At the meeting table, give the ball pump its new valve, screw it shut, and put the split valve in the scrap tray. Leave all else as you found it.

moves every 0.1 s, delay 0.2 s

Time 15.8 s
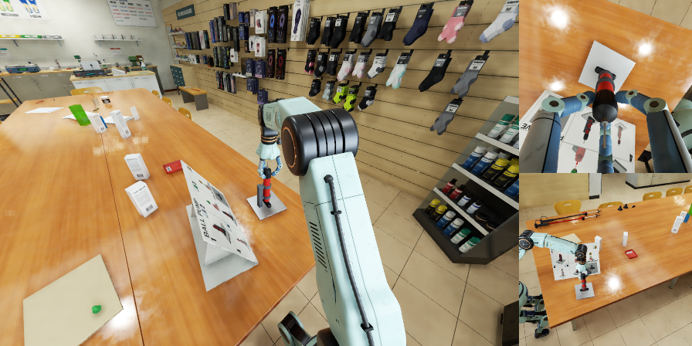C537 R506613399500600500541500409035t500475646i522512647m478513647e521535315

R500500500500498500500t500507497i492495496m508496496
R500501500500488500500t500513495i485492492m515492492
R500500500500475500500t500516493i480489489m519489489
R500500500500460500500i482489490m519490490
R500499500500450500500
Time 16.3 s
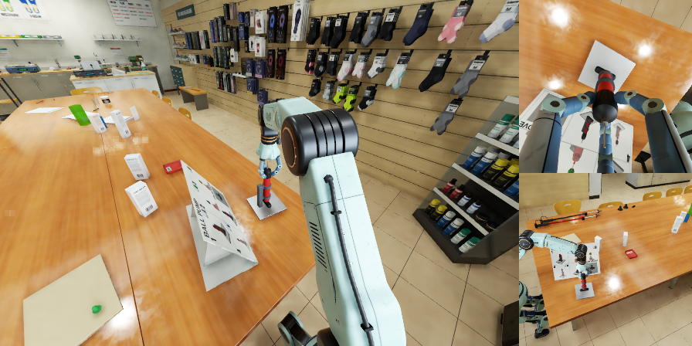C537 R506613399500600500547500412030t500476646i519512646m480511646e521535315

R500499500500446500500t500514494
R500499500500446500500
R500499499500445500500
R500499499500445500500
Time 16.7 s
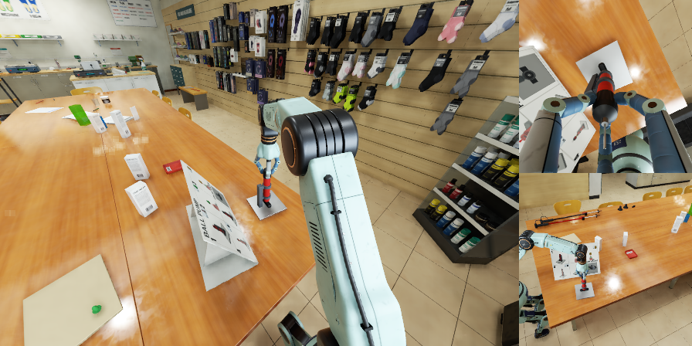C537 R506613399500600500592500461029t500477646i519511646m480511646e521535315

R500499500500445500500
R500499500500445500500
R500499499500445500500
R500498499500445500500
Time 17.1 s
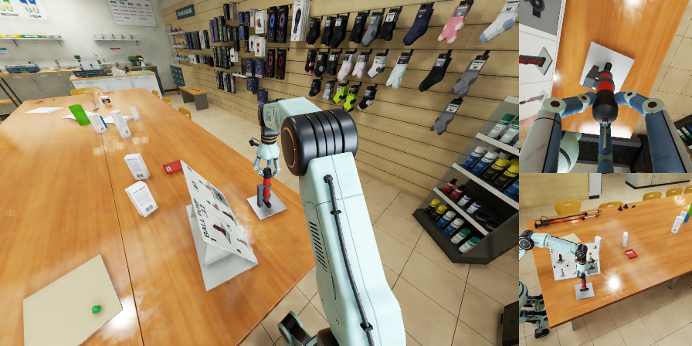C537 R506613399500600500591500542029t500477646i519511646m481511646e521535315

R500499499500445500500
R500499499500446500500
R500498499500445500500
R500498499500444500500
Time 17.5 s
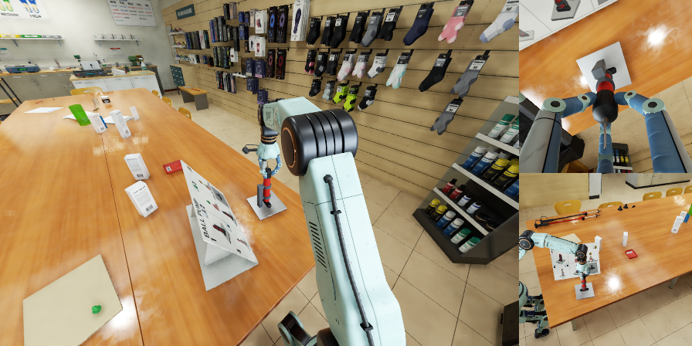C537 R506613399500600500532500595029t500477646i519512646m481511646e521535315

R500498499500445500500
R500498499500445500500
R500498499500445500500
R500498500500446500500m519491490
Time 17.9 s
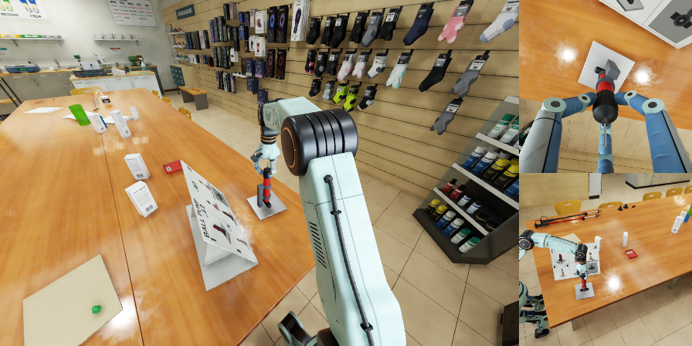C537 R506613399500600500452500588029t500477646i519512646m480511646e521535315

R500498500500445500500
R500498499500445500500
R500498500500444500500
R500498500501445500500
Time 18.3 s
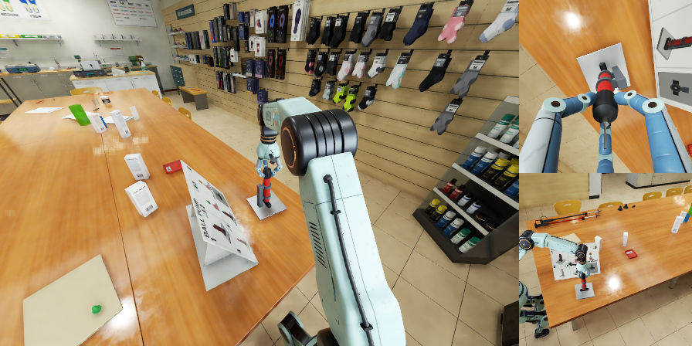C537 R506613399500600500403500525029t500477646i519512646m480511646e521535315

R500498500501446500500
R500498500500445500500
R500498500500444500500
R500498500500447500500
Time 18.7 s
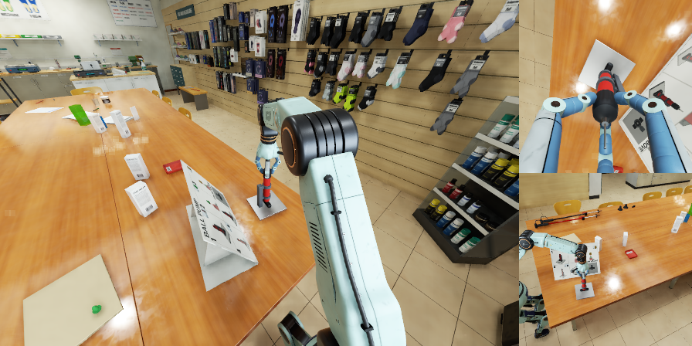C537 R506613399500600500416500446029t500477646i519512646m481511646e521535315

R500498499500455500500
R500498499500467500500
R500498499500482500500
R500498500500494500500m519492491
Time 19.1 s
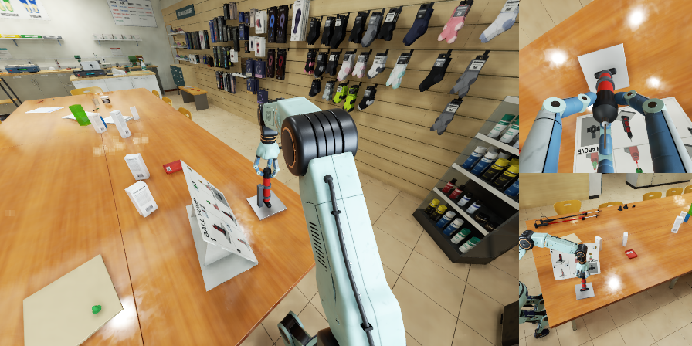C537 R506613399500600500477500403029t500477646i519511646m481511646e521535315

hold
hold
R500498499t500507497i491494496m510496496
Rt500499500i499500500m500499500
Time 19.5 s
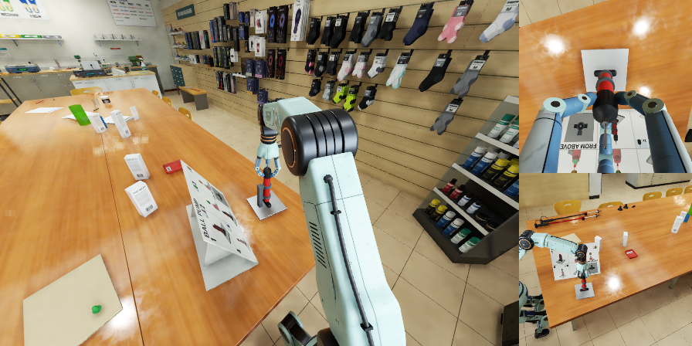C537 R506613399500600500493500400029t500477646i519511646m481512646e521535315

Rt500498500i502501500m498501500
R500499499500502500500t500496500i503502500m497502500
R500500500500513500500t500494500i506504500m494504500
R500500500500526500500t500493500i506504500
R500500500500539500500t500496500i505502500
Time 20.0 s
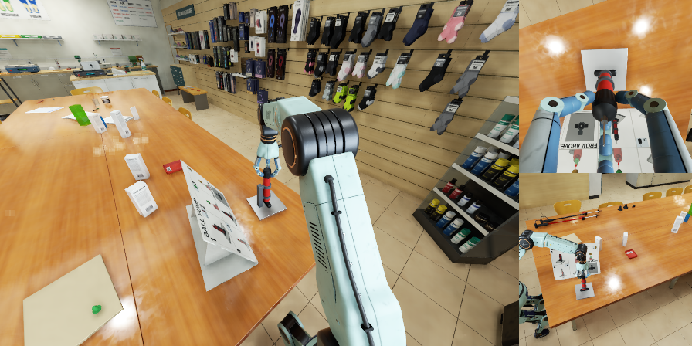C537 R506612399500600500491500400034t500474646i521512646m479512646e521535315

R500501500500549500500m498501500
R500501500500553500500i501500500
R500501500500554500500
R500501500500554500500
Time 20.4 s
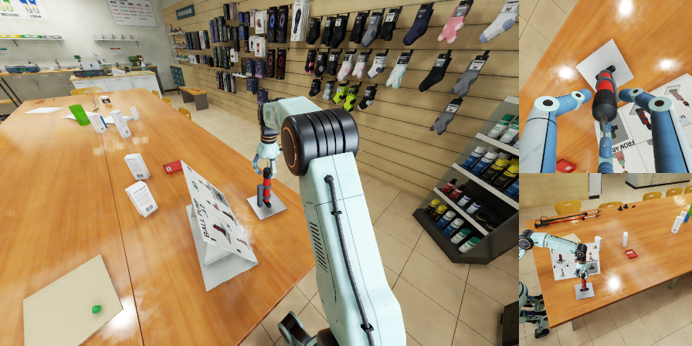C537 R506612399500600500433500426047t500468646i527515646m473516647e521535315

R500500499500555500500
R500500500500555500500
R500500500499556500500
R500500500499555500500
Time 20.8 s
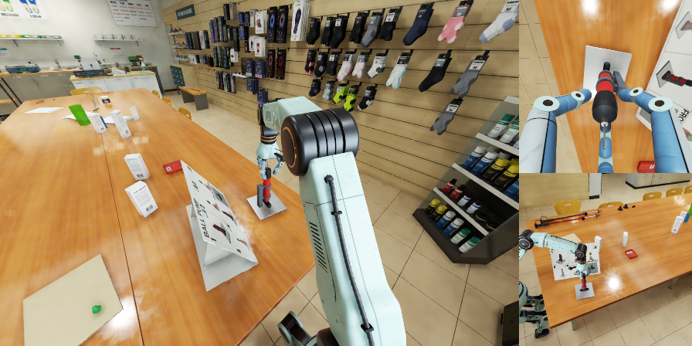C537 R506612399500600501400500498047t500468646i527516646m473516647e521535314

R501500500500555500500
R500500500501554500500
R500499500500554500500
R500500500500555500500
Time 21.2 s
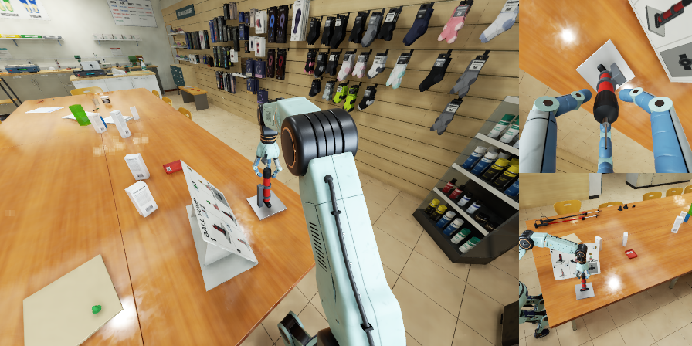C537 R506612399500600500424501566047t500468646i527516646m473516647e521535315

R500500501500555500500
R499500500500554500500
R500500500500554500500
R500500500500555500500
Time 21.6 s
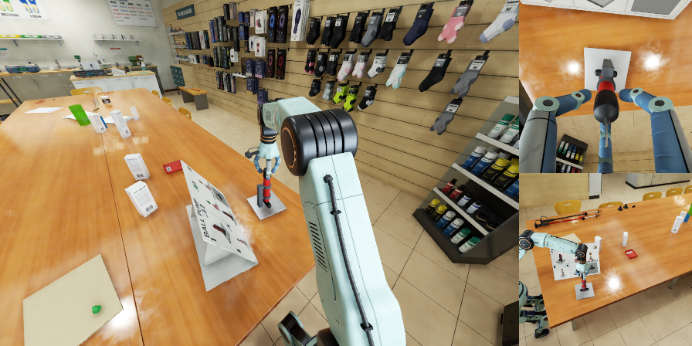C537 R506612399500600500506500600047t500468646i527516646m473516647e521535315

R500500500501556500500
R500500500501555500500
R500500500500554500500
R500501500500554500500
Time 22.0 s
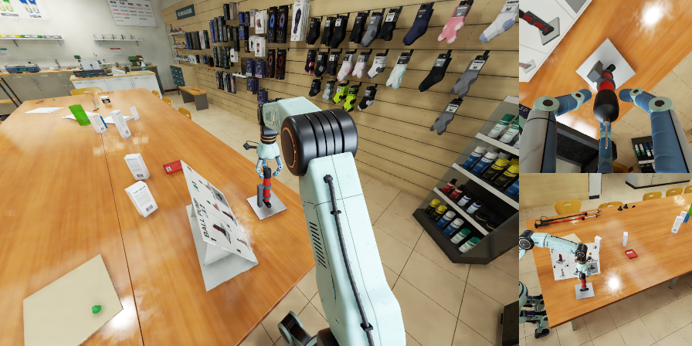C537 R506612399500600500578500563047t500468646i527516646m473516647e521535315

R500501500500555500500
R500500500500556500500
R500500500500555500500
R500500500500554500500
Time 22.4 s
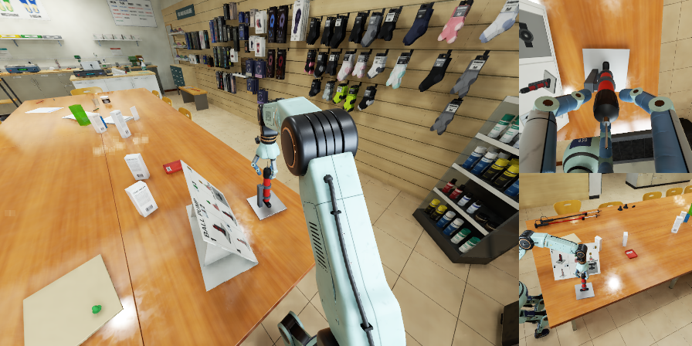C537 R506613399500600500599500486047t500468646i527516646m473516647e521535315

R500500500500553500500
R501500500500544500500
R501500500500533500500
R500499500500518500500
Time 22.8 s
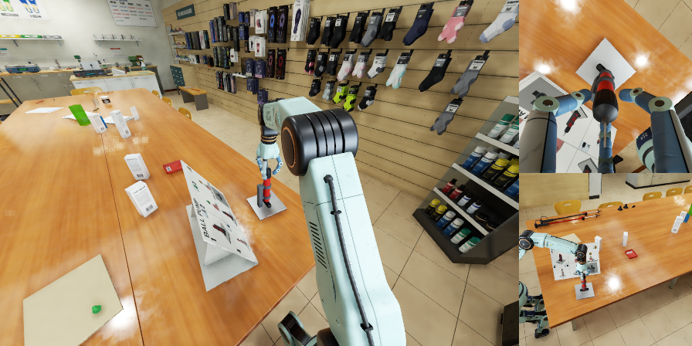C537 R506613399499600500560500420047t500468646i527516646m473516647e521535315

hold
R500500500500501499500
hold
hold
